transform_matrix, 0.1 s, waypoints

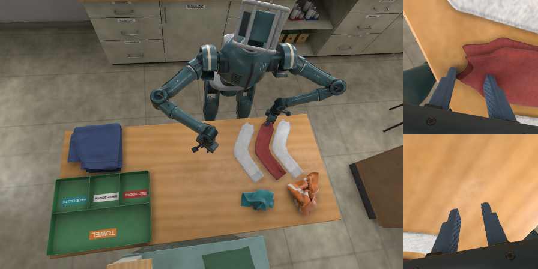R 448 -247 161, 0 0 -100, -70 -72 0, 30. L 246 211 16, 7 -4 -100, 87 -48 8, 39. Base. Camera 833 -404 1323, -37 12 -92, 11 99 8
right matrix: 0.718 -0.696 0.003 0.448 -0.696 -0.718 -0.003 -0.247 0.004 0.000 -1.000 0.161; gripper: 0.030
left matrix: 0.481 0.874 0.070 0.246 0.877 -0.479 -0.042 0.211 -0.003 0.081 -0.997 0.016; gripper: 0.039
base: 0.000 0.000 0.000

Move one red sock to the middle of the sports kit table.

right matrix: 0.718 -0.696 0.003 0.448 -0.696 -0.718 -0.003 -0.246 0.004 0.000 -1.000 0.162
left matrix: 0.480 0.875 0.062 0.245 0.877 -0.480 -0.030 0.211 0.003 0.069 -0.998 0.013
